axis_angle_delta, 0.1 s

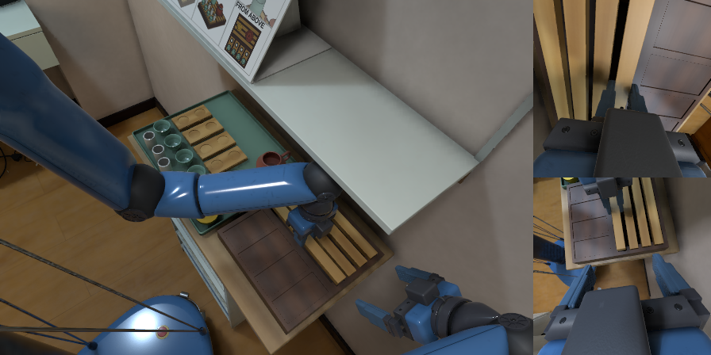R 596 -60 164, -23 60 -76, 93 35 0, 94. L 523 117 61, 0 -1 -100, -94 -35 0, 23. Base. Camera 314 -169 778, 19 53 -83, 96 -27 5

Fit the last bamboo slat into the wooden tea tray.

right position: 0.0 0.0 0.0
left position: 0.1 0.1 -0.1; gripper: 1.9
